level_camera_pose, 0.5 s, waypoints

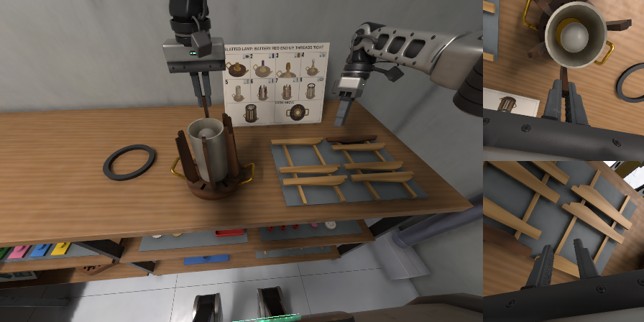R 303 292 426, -7 93 -37, -66 -32 -68, 31. L -90 196 375, 0 100 0, -99 0 -13, 7. Base. Head -5 48. Camera 426, 0 74 67, 100 0 0
R576573357493593463434468432031 L478549344500600500401500487007 B500500500 E500500

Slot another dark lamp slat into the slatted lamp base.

R582576364501599486478487403031 L477549344500600500401500487000
